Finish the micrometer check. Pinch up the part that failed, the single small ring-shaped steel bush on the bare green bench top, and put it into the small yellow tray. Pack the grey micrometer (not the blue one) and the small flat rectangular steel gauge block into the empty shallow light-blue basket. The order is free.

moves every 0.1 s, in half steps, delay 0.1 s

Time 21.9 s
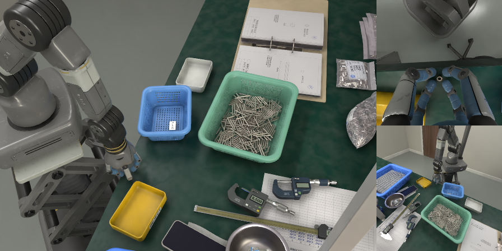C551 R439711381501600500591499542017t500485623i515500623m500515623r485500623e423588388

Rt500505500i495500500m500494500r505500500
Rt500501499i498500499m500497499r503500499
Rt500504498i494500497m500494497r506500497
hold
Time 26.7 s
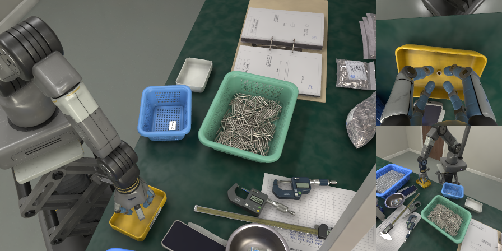C551 R453704350500600500590500544041t500471623i526500623m500525623r475500623e420592376

R555448506499478497500m500505500
R574460506499470497500
R582470508498466499500r499500500
R584472509498466499500
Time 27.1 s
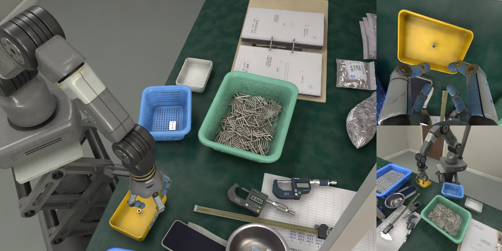C551 R470694351501600499577500564047t500469623i530500623m500530623r470500623e423593380

R583472511499466497500
R582472510499466497500
R581476507499466497500
R581482507499468497500
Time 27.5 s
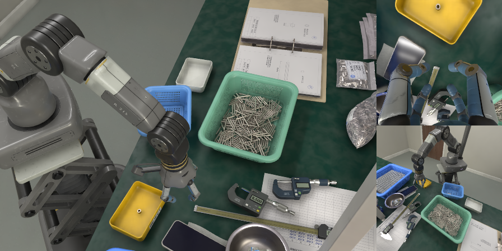C551 R488688353503600499558499582047t500469623i530500623m500530623r470500623e431601382

R581490507497468496500
R574498506497470496500
R561504507499476497500
R547506504499482497500
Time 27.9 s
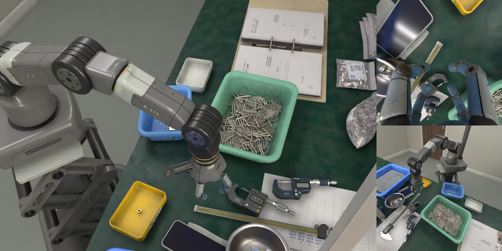C551 R502689354504600499542500591047t500469623i530500623m500530623r470500623e439617382

R526504501499488497500
R507500499499496497500
hold
R498494499
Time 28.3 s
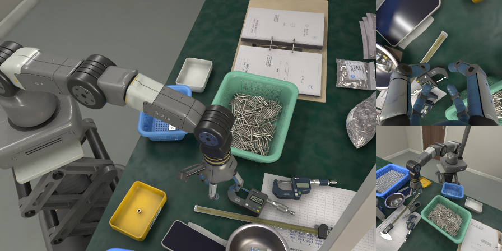C551 R505689355505600498537500593047t500469623i530500623m500530623r470500623e440624382

R500498500t500494500i506500500m500506500r493500500
R502506505t500488500i512500500m500512500r488500500
R503516512
R507528523t500494500
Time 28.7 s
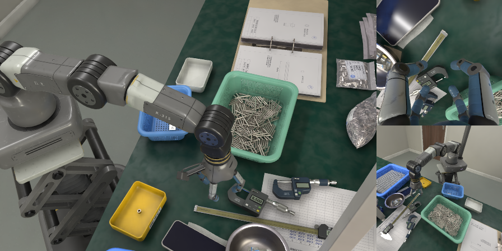C551 R506692357505600498537500593068t500459623i540500623m500540623r460500623e441624383

R509538533
R512548536499500497500
R510554531
R507550519
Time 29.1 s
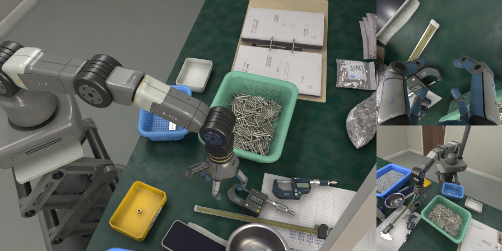C551 R509704364505600498537500593070t500458623i542500623m500542623r458500623e443628386

R501544507
R499532502
R498522499
R498510499
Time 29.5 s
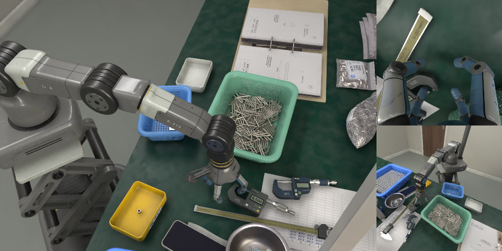C551 R509710364506600498537500593070t500458623i542500623m500542623r458500623e443635387

hold
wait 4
R496496500
hold
hold
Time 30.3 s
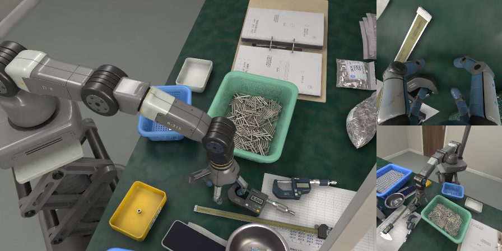C551 R509710364506600498537500593070t500458623i542500623m500542623r458500623e443634387

hold
R495498502
R487498505
R476496509
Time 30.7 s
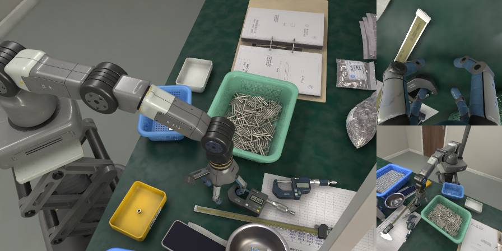C551 R508710365506600498537500593070t500458623i542500623m500542623r458500623e443631387

R467496513502500501500
R462498515501500503500
R460498514
R460498514501500503500
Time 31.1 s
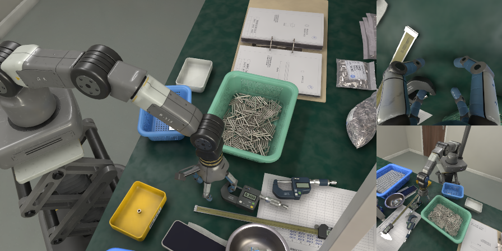C551 R499710368505600498537500593070t500458623i542500623m500542623r455500623e441619388

R459498516r504500500
R460498514r505500500
R463496513r506500500
R470498512501500503500
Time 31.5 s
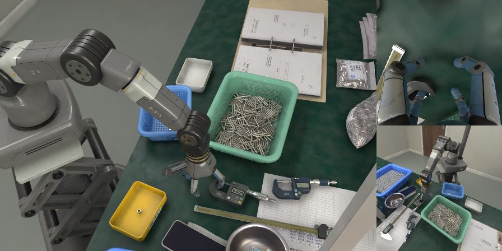C551 R492710371504600499537500593070t500458623i542500623m500542623r456500623e439611389

R481496508r506500500
R493484501
R502472496
R509458495500502500500r503500499
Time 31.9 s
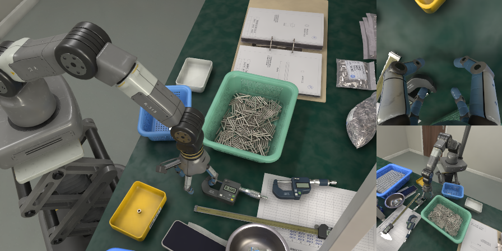C551 R490708371503600499537500593070t500458623i542500623m500542623r460500623e438608389

R515448492499504497500r499500500
R539452479496510494500r497500500
R560460466495516491500
R565470465495518491500
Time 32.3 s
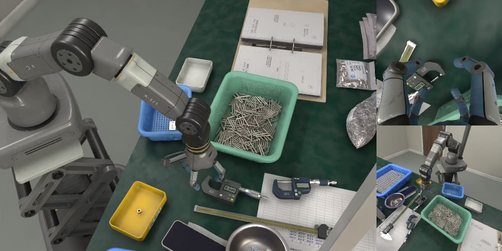C551 R500697366507600496545500589070t500458623i542500623m500542623r459500623e438608389

R557476467497516492500
R543480474497512492500r499500500
R530484483498508495500
R516490490499504497500
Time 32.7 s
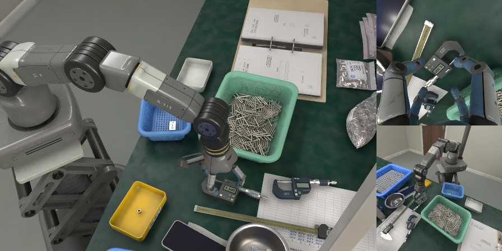C551 R509694362511599494552500585070t500458623i542500623m500542623r458500623e441618387

hold
hold
hold
R504518502498492499500
R507538503499482497500
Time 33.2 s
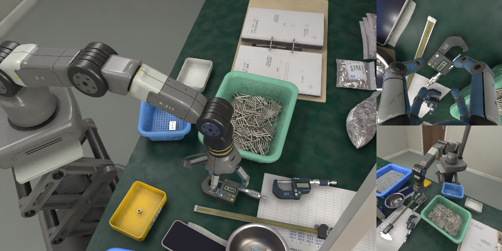C551 R510694361511599493552500585070t500458623i542500623m500542623r458500623e442621387

R509550504499482497500
R508552502498488499500
R504546500500492500500
R503534499
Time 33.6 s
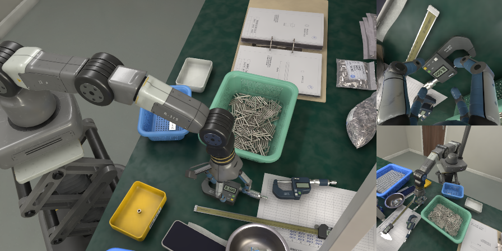C551 R512706362512599494542500591070t500458623i542500623m500542623r458500623e443631387

R499524497
R498516499
R498508499
hold
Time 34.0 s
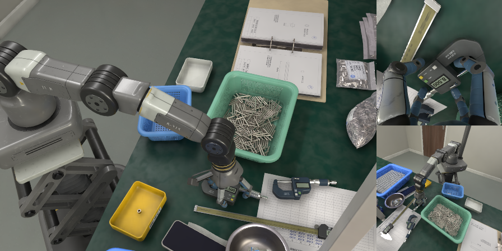C551 R512710362513599495541500591070t500458623i542500623m500542623r458500623e443635386

hold
R500500500t500506500i494500501m500494500r506500500
Rt500502500i498500501m500498500r502500500
R500498500t500506499i491500500m500492499r508500499
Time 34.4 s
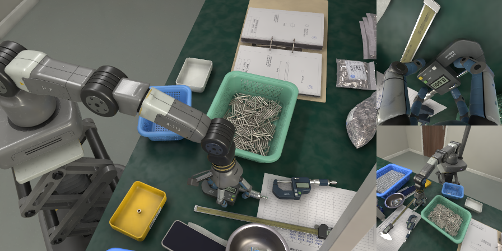C551 R512710362512599495541500591064t500461623i541500623m500539623r461500623e443636386

Rt500510498i484500497m500485497r515500497
Rt500513497i481500496m500482496r518500496
hold
Rt500514497i488500497m500484496r509500498
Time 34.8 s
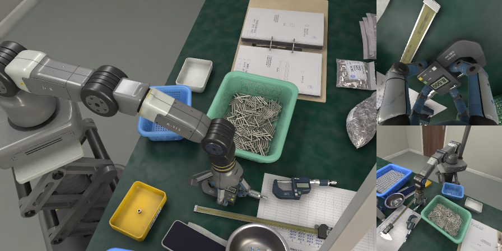C551 R512711362512599494541500591056t500464623i531500622m500533622r473500621e443635386

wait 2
Rm500483495r509500497
R498488499
R498476499
R498462499
R497452501
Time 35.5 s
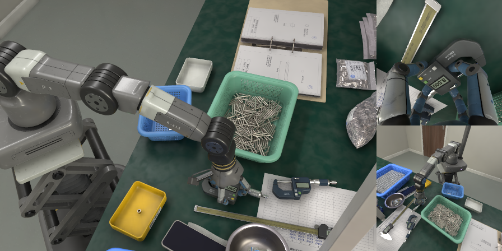C551 R512708362513599495541500591056t500464623i531500622m500533622r473500622e443631386

R497448501
R497452501
R498470499
R498486499
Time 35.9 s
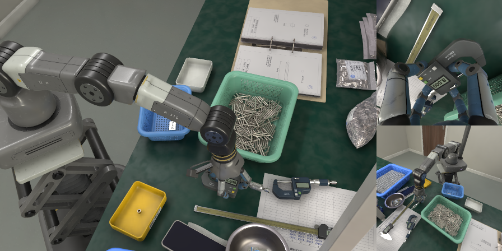C551 R512698362513599494541500591056t500464623i530500622m500533622r473500622e442625387

hold
hold
R492470507498502499500
R486444516498506499500
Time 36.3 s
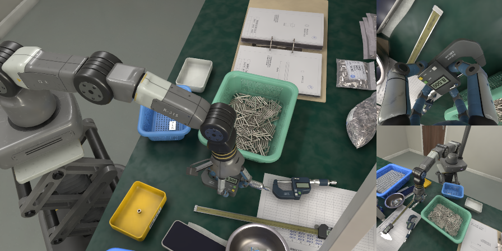C551 R512696362513599494542500591056t500464623i530500622m500533622r473500622e442622387

R477426531496510498500
R467426546496514500500
R454440565494520499500
R444462577492524498500
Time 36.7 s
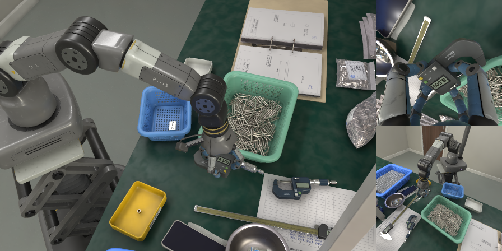C551 R506682371513599489552503586056t500464623i530500622m500533622r473500622e436601394

R438480584493526497500
R438492586493528497500
R438496586490528498500
R439496586491526496500
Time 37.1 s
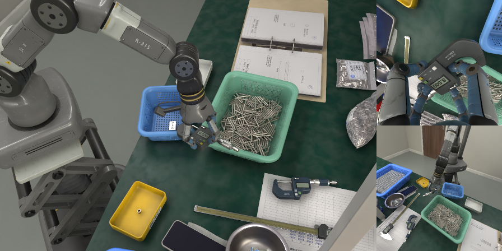C551 R492680390513597479568507573056t500464623i530500622m500533622r473500622e428587406

R438496584492526494500
R438498584492528494500
R438500584492528494500
R438502584492528494500
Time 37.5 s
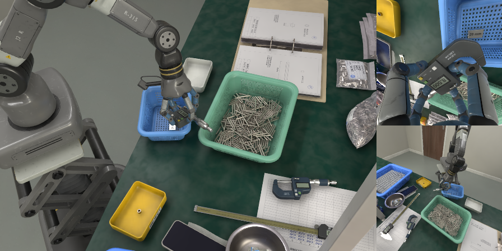C551 R478680411512594468583508555056t500464623i530500622m500533622r473500622e421582417

R442506581492526494500
R444510576493524492500
R453512562494520493500
R465512546497514496500
